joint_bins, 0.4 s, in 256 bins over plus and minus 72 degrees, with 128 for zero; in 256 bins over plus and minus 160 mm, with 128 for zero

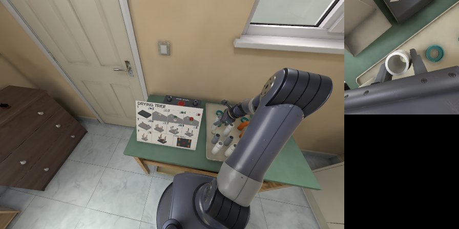R joints 19 43 91 35 51 -111, 518 -57 137, 16 41 -90, 93 -36 0, 37. Torso joints 508. Base. Head 10 51. Camera 17 165 769, 63 11 -77, 17 -99 0

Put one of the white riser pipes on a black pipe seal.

110 121 122 125 124 167 63 128 128 128 128 128 128
